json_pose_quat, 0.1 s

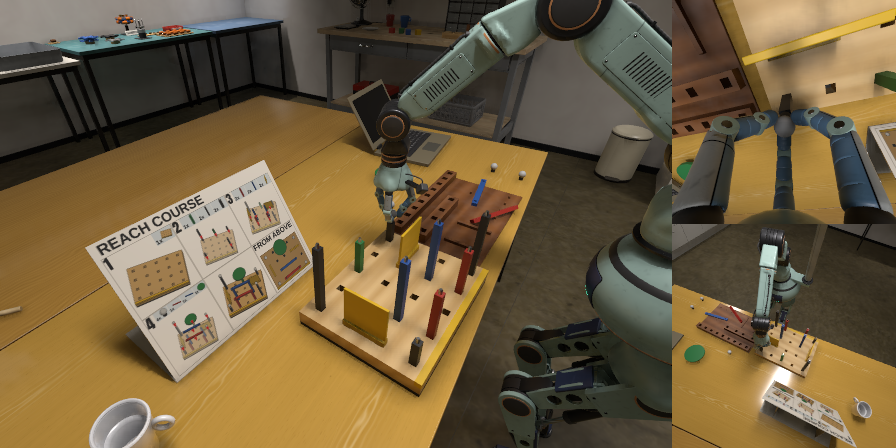R 512 121 845, -3 -6 -100, 73 68 -6, 18, tips 0 -17 145, 15 9 145, -15 9 145. Base. Camera 182 848 1373, 47 -67 -58, -82 -57 -1
{"arm": {"position": [0.512, 0.121, 0.845], "rotation": [0.002, -0.399, -0.916, 0.032], "gripper": 0.018, "thumb": [0.000, -0.017, 0.145], "index": [0.015, 0.009, 0.145], "middle": [-0.015, 0.009, 0.145]}, "base": [0.000, 0.000, 0.000]}

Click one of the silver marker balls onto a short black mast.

{"arm": {"position": [0.512, 0.121, 0.840], "gripper": 0.003, "thumb": [0.000, -0.007, 0.141], "index": [0.002, 0.001, 0.138], "middle": [-0.001, 0.002, 0.138]}}
